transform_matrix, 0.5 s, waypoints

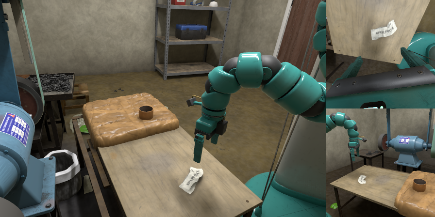R 291 -430 182, 0 0 -100, -98 22 0, 110. Camera 852 -350 598, -82 -35 -46, -41 91 5
matrix: -0.216 -0.976 -0.002 0.291 -0.976 0.216 -0.002 -0.430 0.002 0.002 -1.000 0.182; gripper: 0.110

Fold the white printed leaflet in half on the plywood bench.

done
